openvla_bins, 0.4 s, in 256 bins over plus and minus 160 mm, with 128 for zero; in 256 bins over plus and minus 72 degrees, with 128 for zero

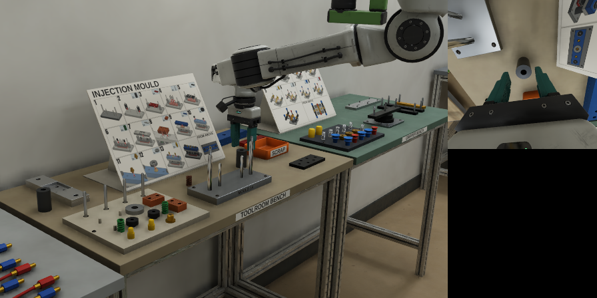R 60 -14 1726, -1 96 29, -75 -20 63, 52. Base. Camera 570, 2 -95 -30

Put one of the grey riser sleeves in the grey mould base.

126 146 133 128 128 129 63 128 128 128
